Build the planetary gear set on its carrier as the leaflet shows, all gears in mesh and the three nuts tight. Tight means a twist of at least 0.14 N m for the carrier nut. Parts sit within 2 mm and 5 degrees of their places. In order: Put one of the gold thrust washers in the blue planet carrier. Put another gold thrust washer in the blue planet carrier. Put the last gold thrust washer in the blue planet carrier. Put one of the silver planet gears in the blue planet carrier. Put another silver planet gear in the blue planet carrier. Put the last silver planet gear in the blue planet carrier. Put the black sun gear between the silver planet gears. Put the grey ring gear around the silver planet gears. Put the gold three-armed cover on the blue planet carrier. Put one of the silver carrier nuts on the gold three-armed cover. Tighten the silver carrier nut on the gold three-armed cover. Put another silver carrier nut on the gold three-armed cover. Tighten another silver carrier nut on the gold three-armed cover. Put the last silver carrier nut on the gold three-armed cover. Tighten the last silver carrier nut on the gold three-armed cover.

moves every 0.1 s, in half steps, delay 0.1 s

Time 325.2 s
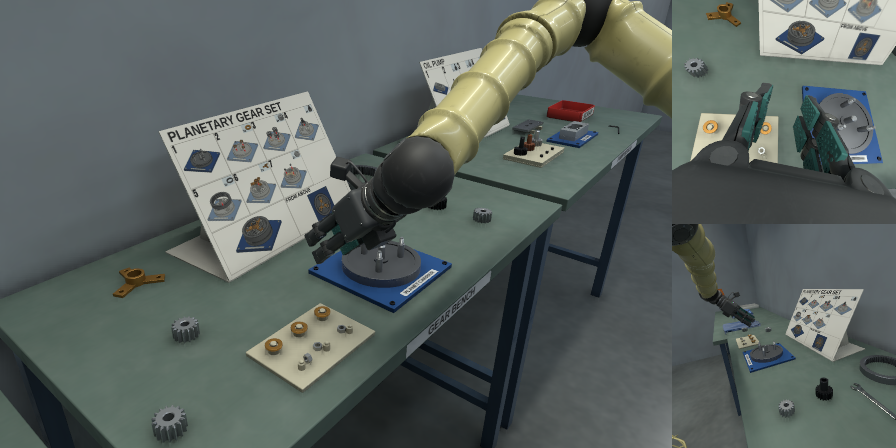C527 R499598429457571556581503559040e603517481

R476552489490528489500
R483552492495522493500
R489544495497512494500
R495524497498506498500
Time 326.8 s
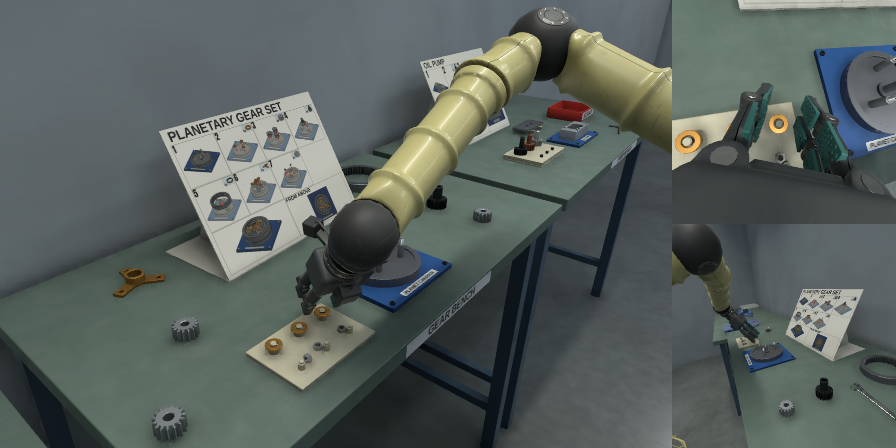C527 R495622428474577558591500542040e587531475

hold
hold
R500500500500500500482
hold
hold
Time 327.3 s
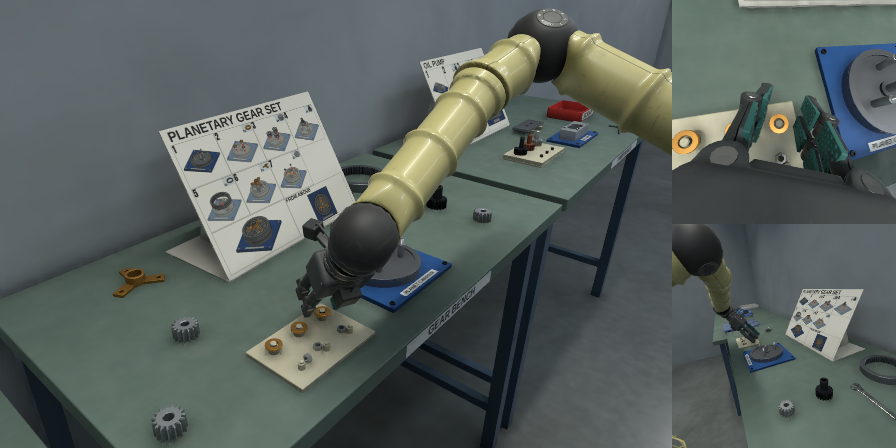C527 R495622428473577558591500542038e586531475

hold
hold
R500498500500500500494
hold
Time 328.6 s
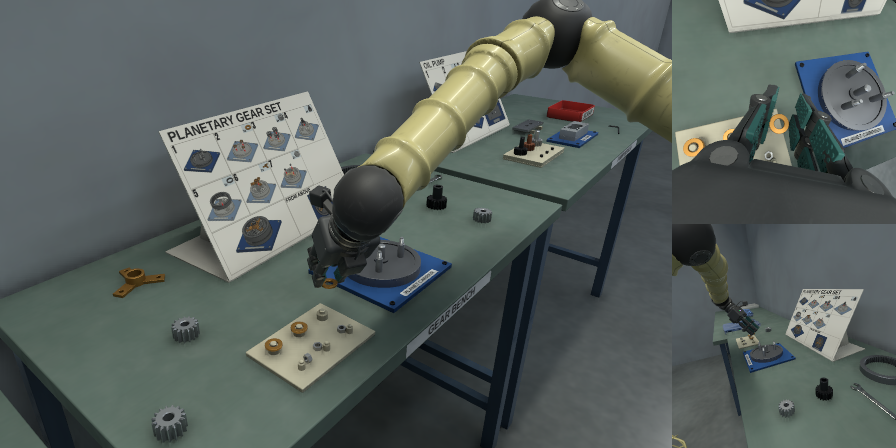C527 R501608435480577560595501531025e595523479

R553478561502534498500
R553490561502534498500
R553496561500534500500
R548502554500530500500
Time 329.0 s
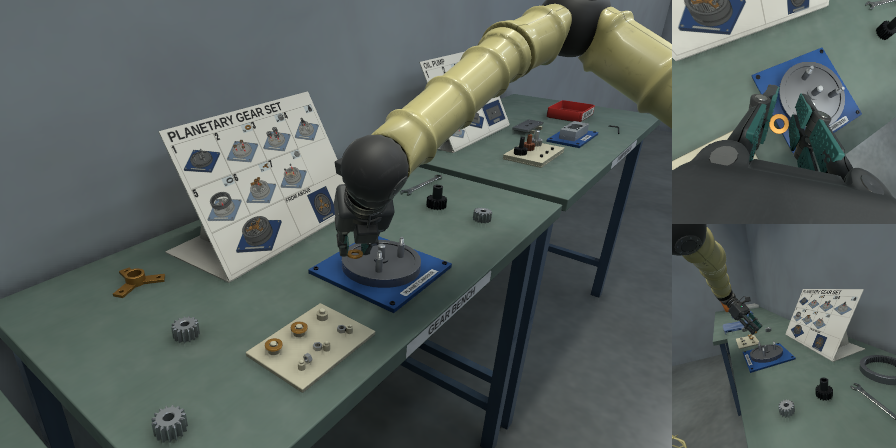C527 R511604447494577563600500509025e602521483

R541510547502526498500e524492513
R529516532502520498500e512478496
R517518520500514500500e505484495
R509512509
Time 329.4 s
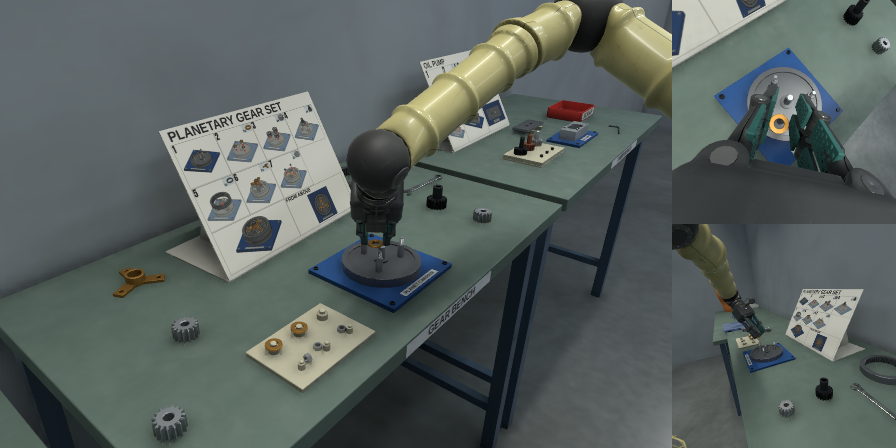C527 R520606457507577563599500489025e607519485

hold
hold
hold
hold
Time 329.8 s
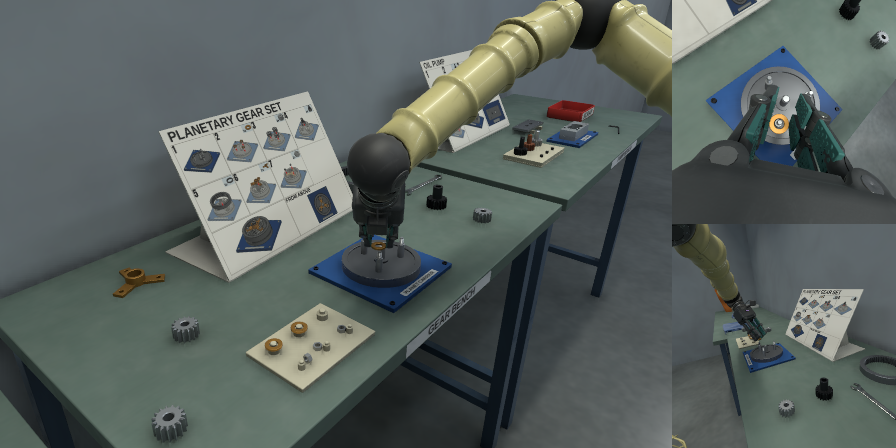C527 R521607458508577563599500487025e608519486

hold
R503508504
R505516505
R505524505
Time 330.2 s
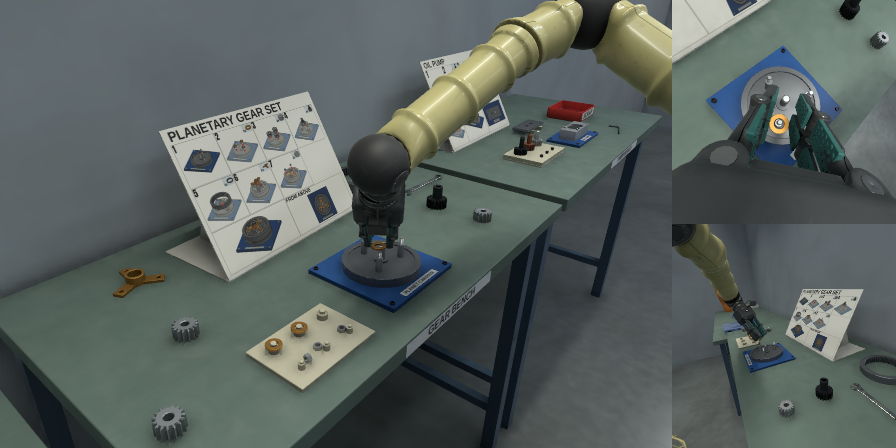C527 R521609458508577563599500487025e608520486

R502526502
R500526498
R500526498
R500526500
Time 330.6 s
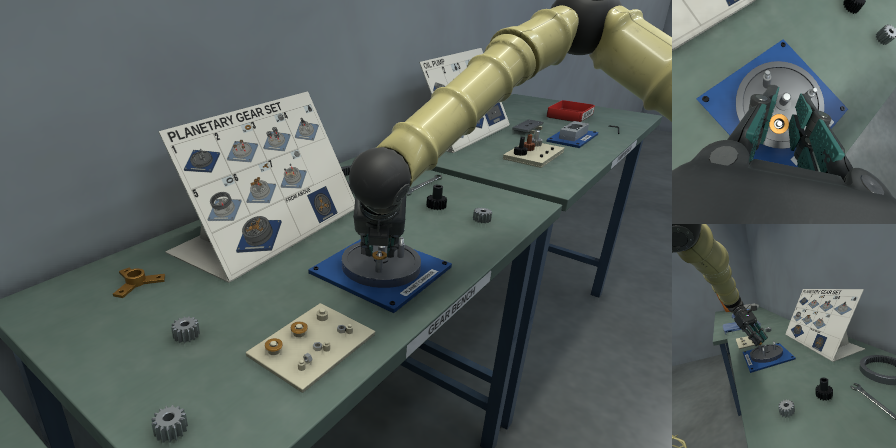C527 R522614459508577563599500487025e606522487

R500526500
R500522500
R500518498
hold
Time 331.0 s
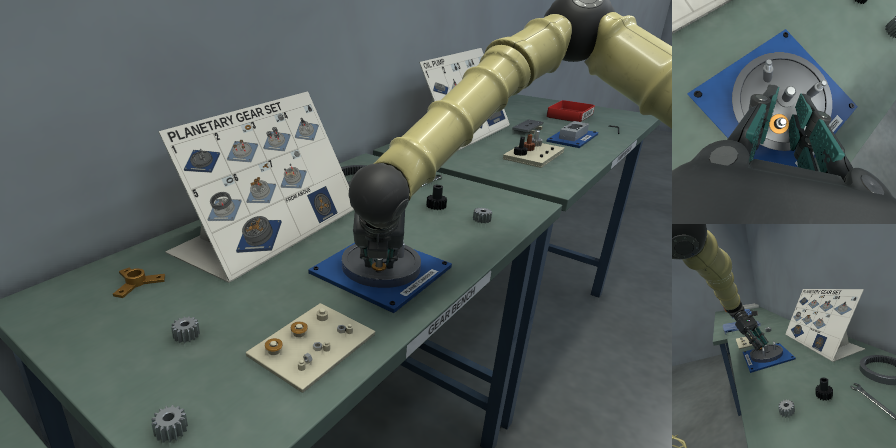C527 R522620459508577563599500487025e604525487

hold
R500504500500500500514
R500502500500500500505
hold
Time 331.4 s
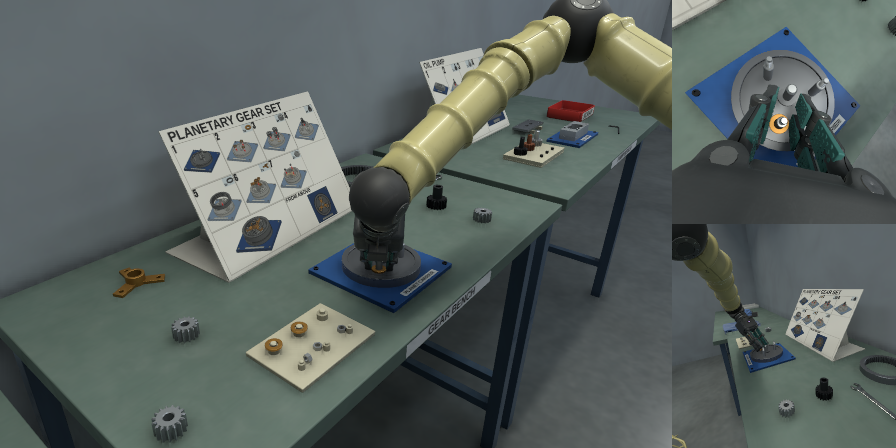C527 R522620459508577563599500487027e604525487

hold
hold
hold
R500484500
R500466500
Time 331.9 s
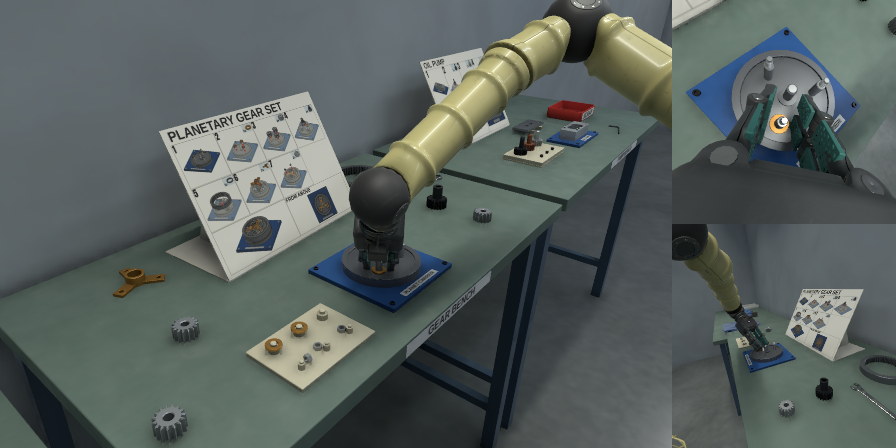C527 R522620459508577563599500487031e605524487

R497448496500498500500
R495444493500492500500
R486450484500482500500e514478496
R476460475500472500500e507484495
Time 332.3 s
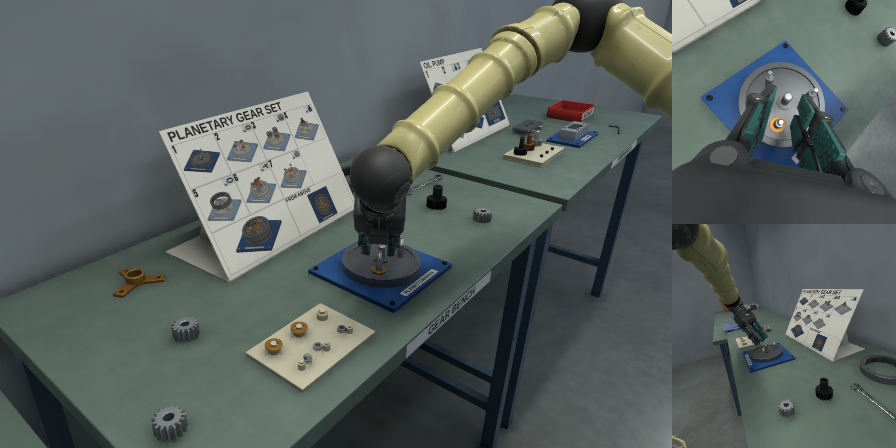C527 R521609458505577563600500492031e608519486

R472470470502464500500e505486493
R471478466500462500509
R471484466500462500500
R471488466500462500500
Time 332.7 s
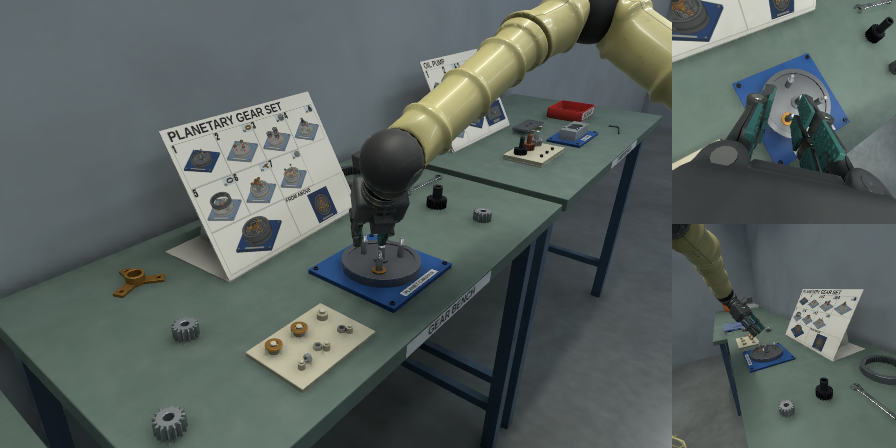C527 R514603451488577563598500518040e609516484

R471490466500462500500
R469490466500460500500
R471494466498460502500
R471498466498462502500
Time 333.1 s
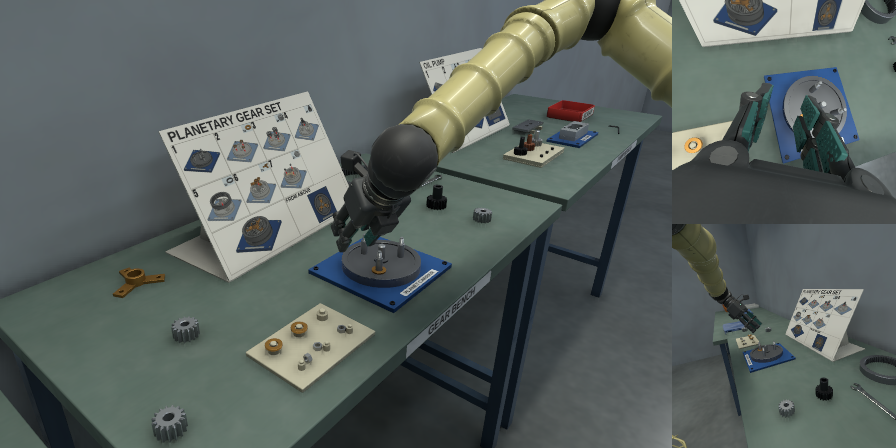C527 R508601444471577557589499547040e610515485

R471500466500462500500
R471500466500462500500
R471500466498462500500
R471502466498462500500
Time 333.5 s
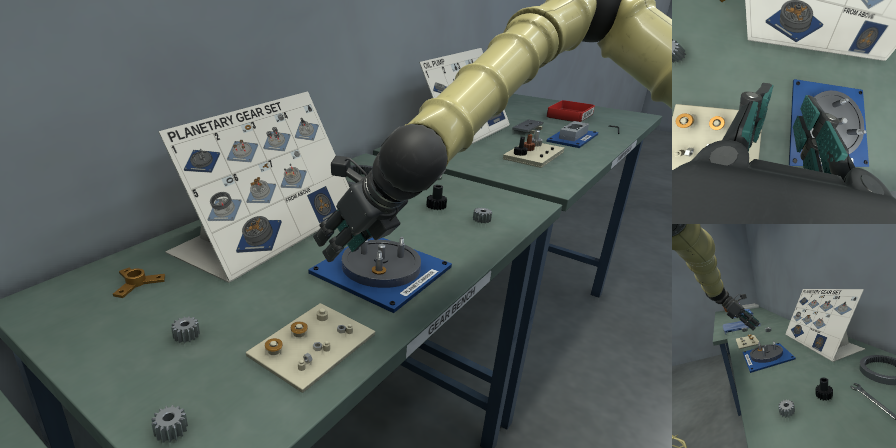C527 R501601436456577546572499570040e610517486

R471504466500462502500
R471506464500460502500
R473510465498460500500
R473512467498462500500
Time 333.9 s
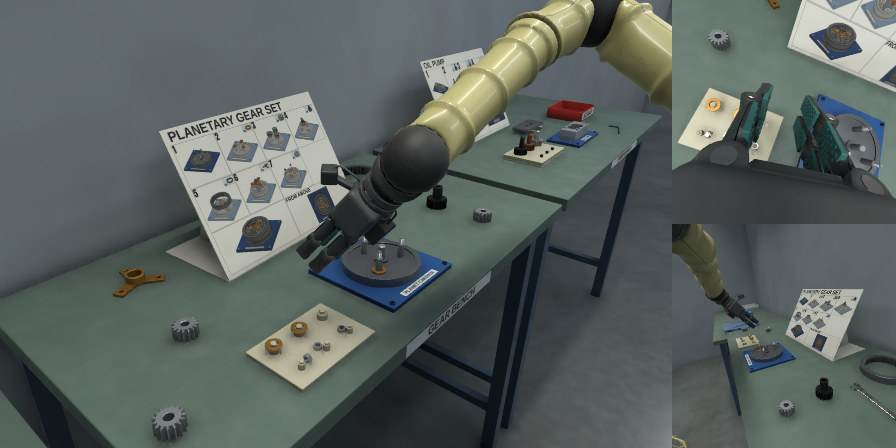C527 R495601429445577534552499586040e610519487

R471514466498462500500e496530515
R471516464498462500500
R473524467498462500500
R476528471498466502500
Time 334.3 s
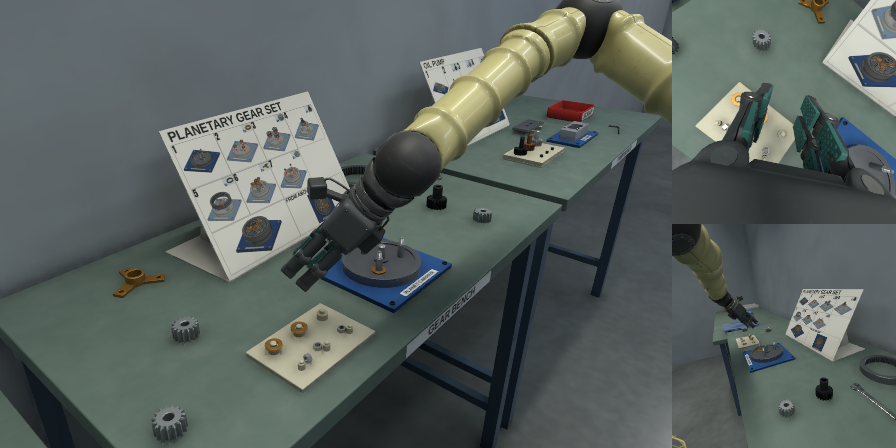C527 R488605421438577514521500598040e609526490

R483534478498476502500
R490536483500484500500
R495524493500492500500
R498508498
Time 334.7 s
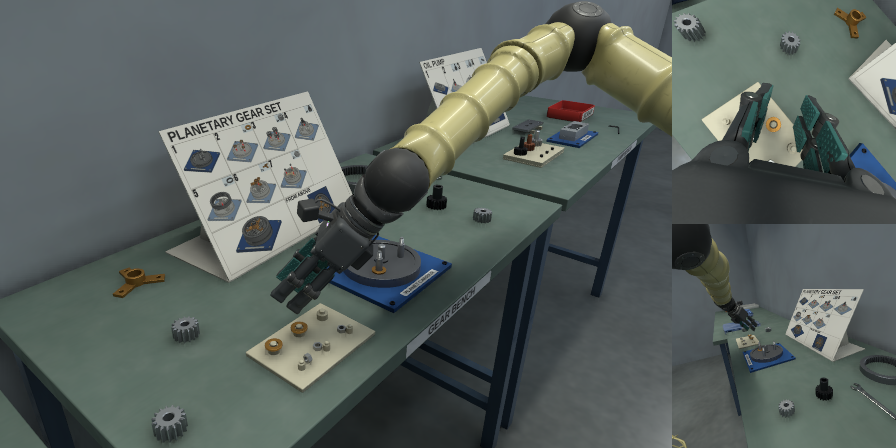C527 R485611417436577504506500600040e606530491

hold
hold
R500516498
R501532496498498500500
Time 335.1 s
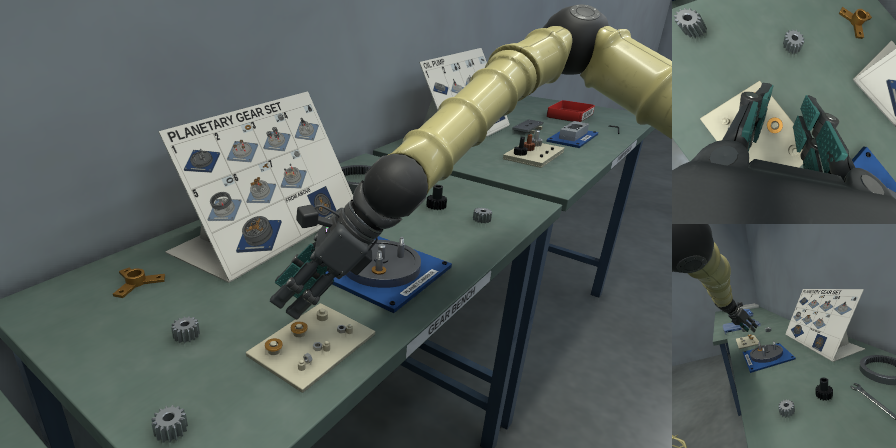C527 R485612416436577503505500600040e606531491

R502538498
R500538500500500500500
R500526498
R500514498
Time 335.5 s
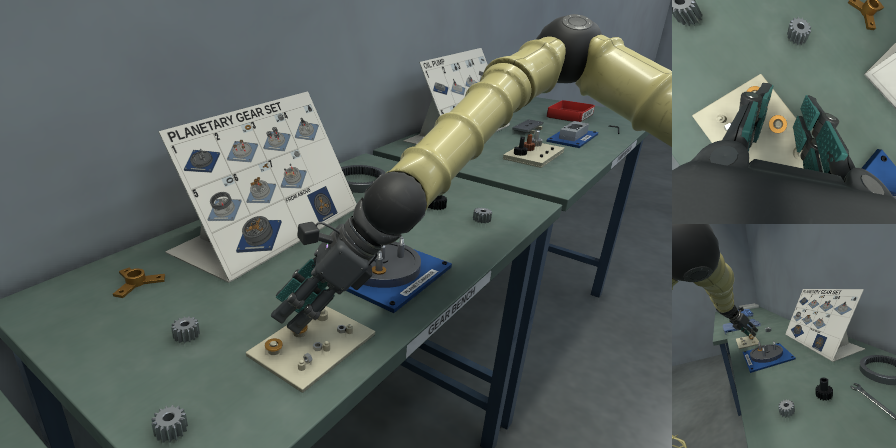C527 R485621416436577502504501600040e604536492

R502506500
hold
hold
R500500500500500500482
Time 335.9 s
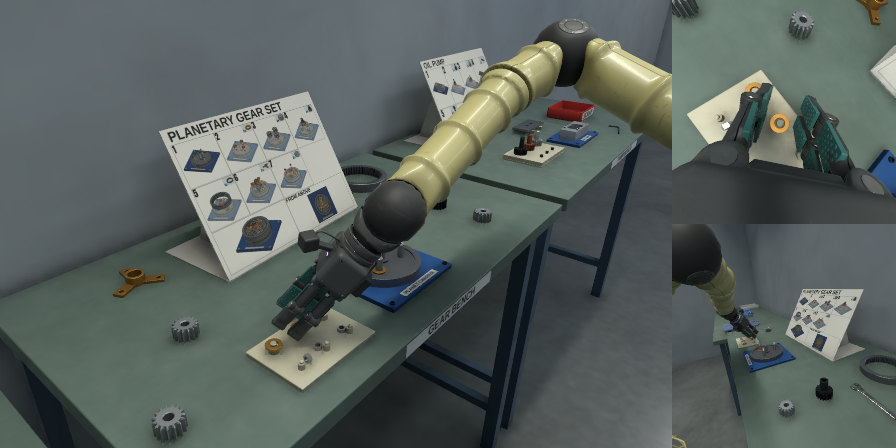C527 R485622416436577502504500600040e604536492

hold
hold
hold
hold
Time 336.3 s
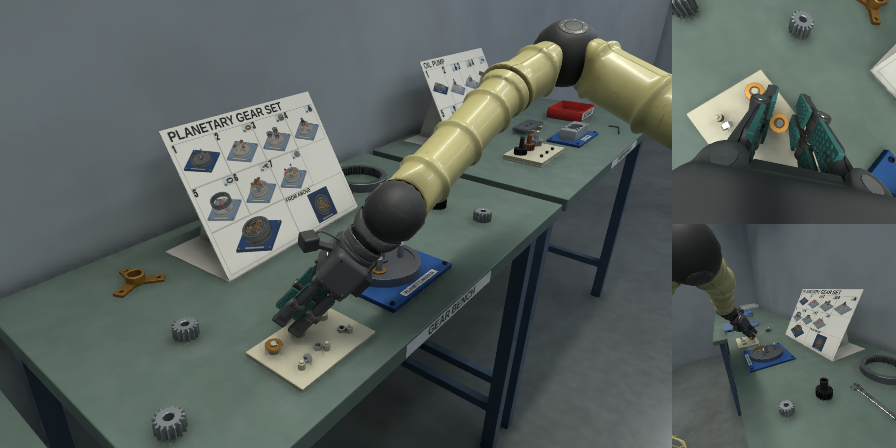C527 R485622416436577502504501600026e604536492

R500500500500500500494
hold
hold
R500480500
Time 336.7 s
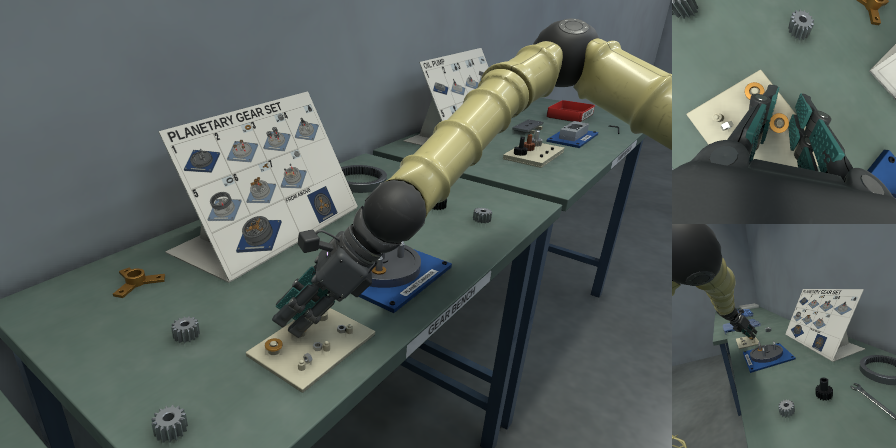C527 R485622416436577502504501600025e604536492

R503460504500502500500
R511444521500506500500
R520436542500510500500
R531442564500516498500
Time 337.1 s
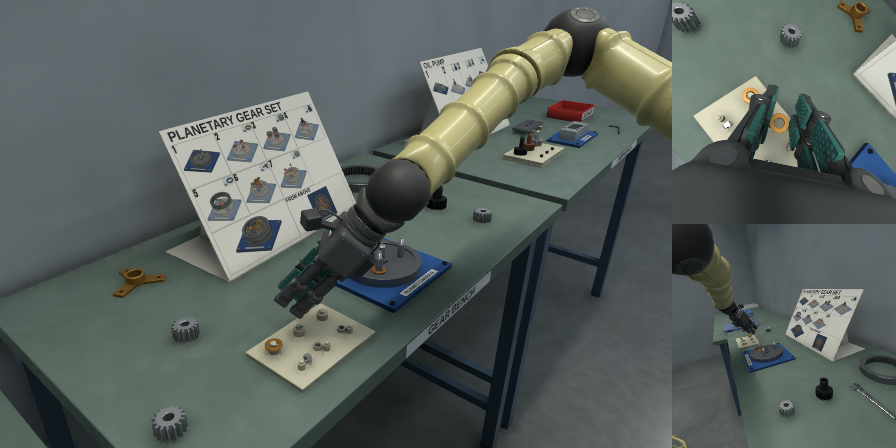C527 R487611421436576505508501600025e610530493

R539454581500522498500e566480527
R543468591500524500500e569490531
R545478595502526500500e569492529
R545486595502526500500
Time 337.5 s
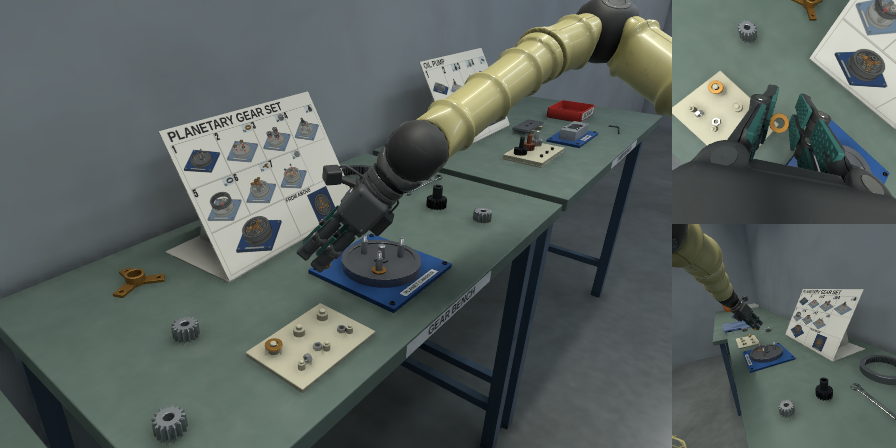C527 R497603440438577516525501597025e626526499

R545492595502526498500
R545498597500526498500
R545504595500526500500
R545510591502524500500
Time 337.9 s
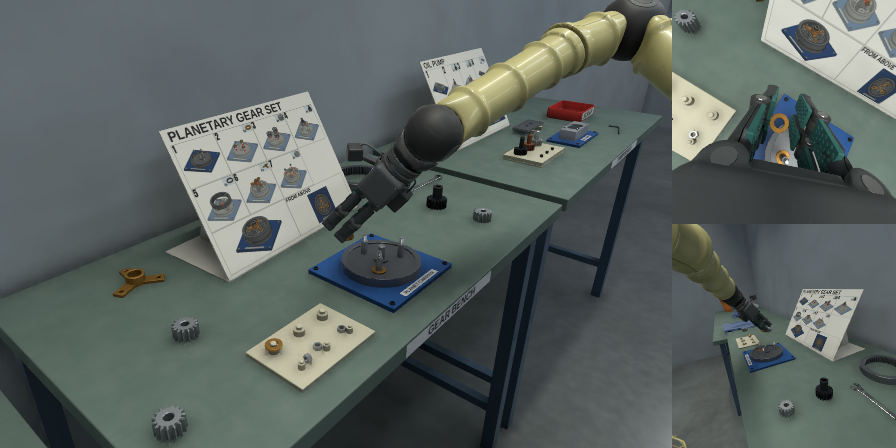C527 R506602458441577526541501591025e637527503

R539516579502522498500
R528524557500516498500e528520516
R515526534500510500500
R506518515
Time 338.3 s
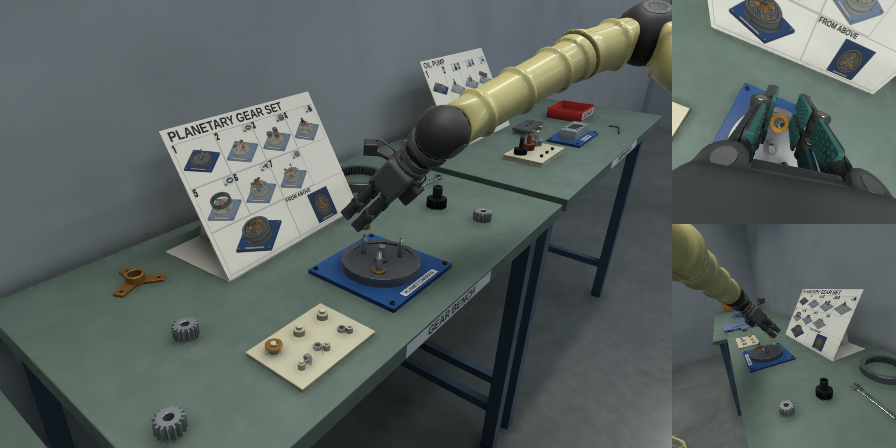C527 R514607474446577534554501584025e647531508

hold
hold
hold
R500510500
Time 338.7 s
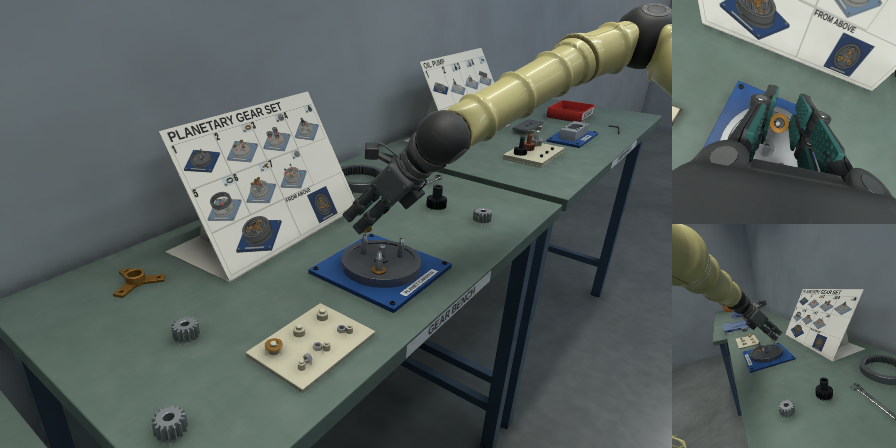C527 R514607475446577534554501584025e648531508

R500520498
R500524498
R500524498
R500526498
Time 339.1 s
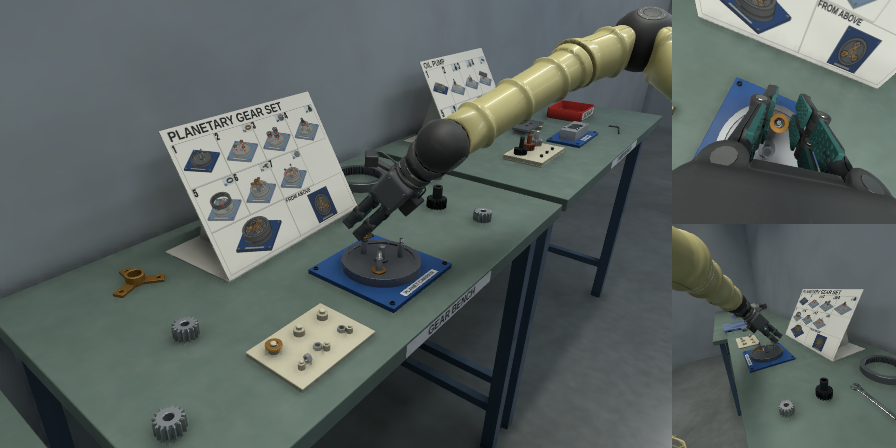C527 R514612475446577535554500584025e647532508

R500524498
R500524500
R500524500
R500522498
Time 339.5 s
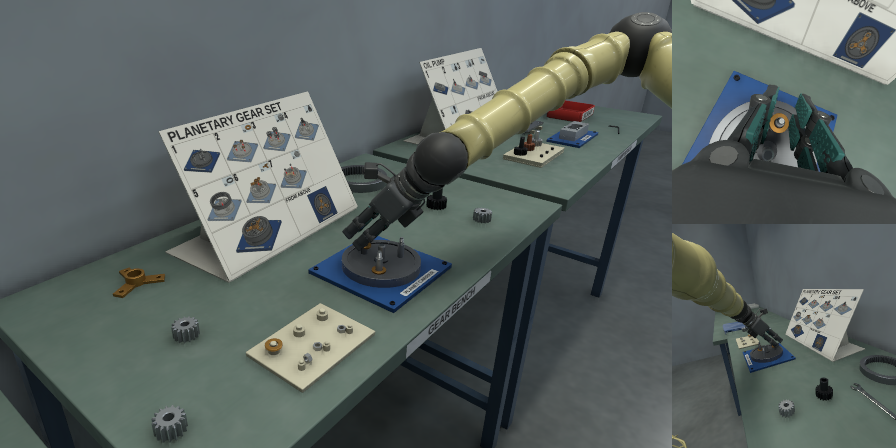C527 R514617475446577534554501584025e645535509

R500516498
R502508500
R502502500
hold
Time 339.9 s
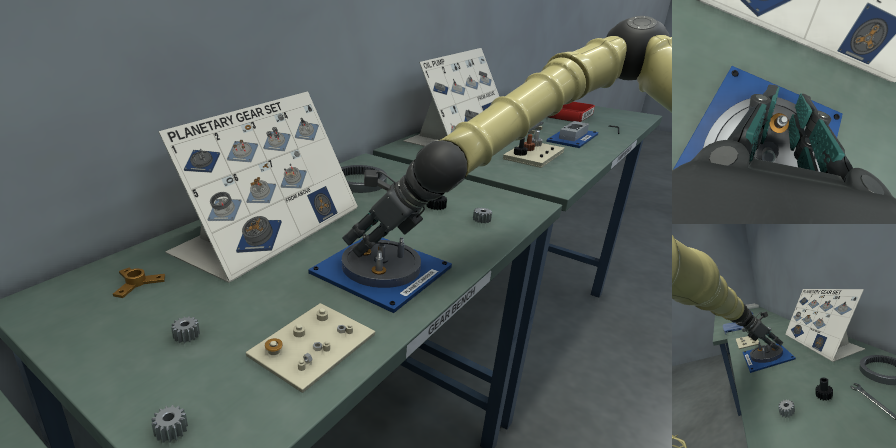C527 R514620474446577534554501584025e644537509

hold
R500502500500500500515
R500502500500500500506
hold
R500502500
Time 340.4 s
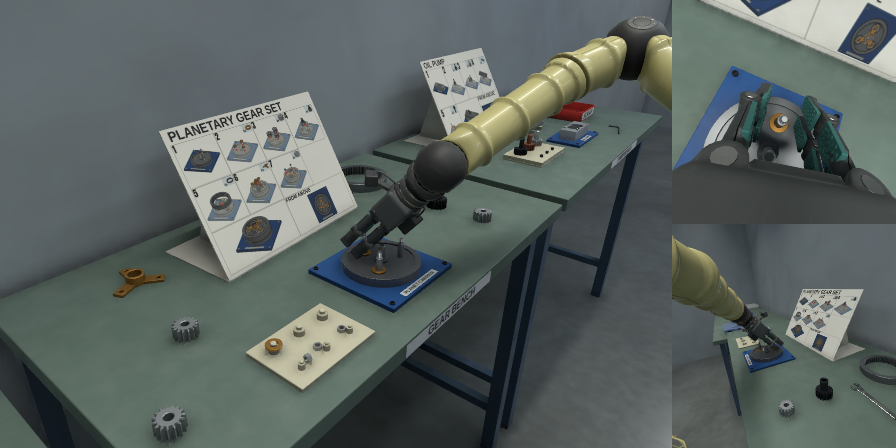C527 R514620475446577535554500584037e644537509

hold
hold
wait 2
R500486498
R498468498
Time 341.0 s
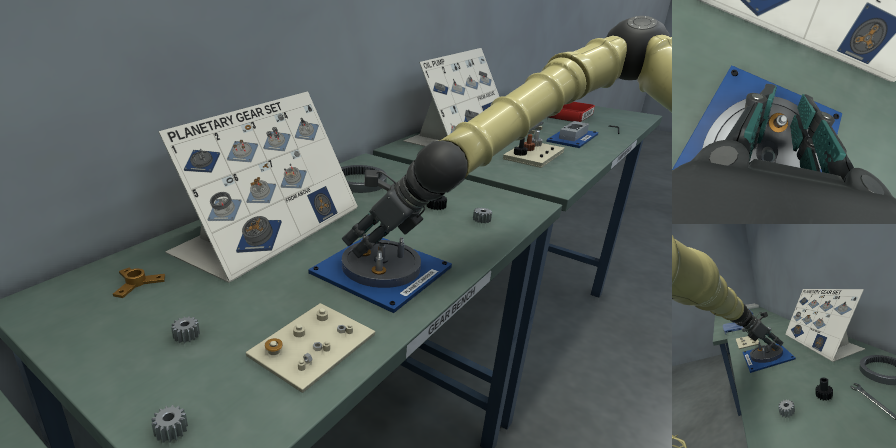C527 R514620475446577535554500584031e645536509

R498452498
R497446494
R489438479500496500500
R476436459500490500508e488472485
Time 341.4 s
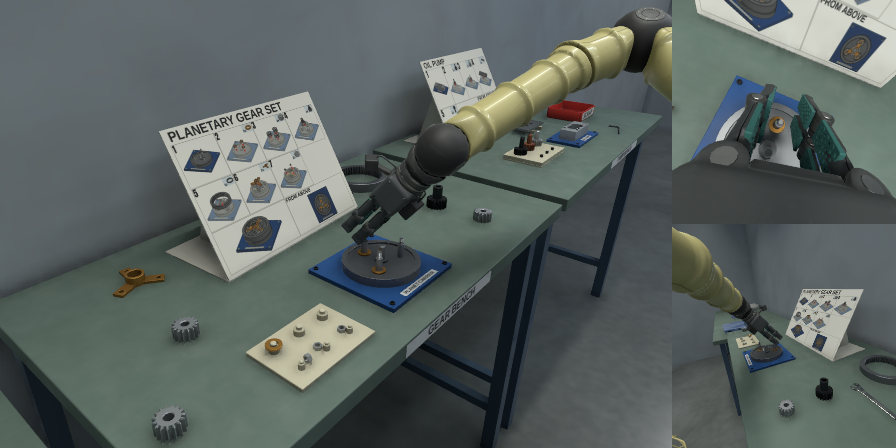C527 R514609474446577534554501584031e646530507

R465444438500486500500
R459456425500482500500
R454468417502480500500
R454476413500478500500
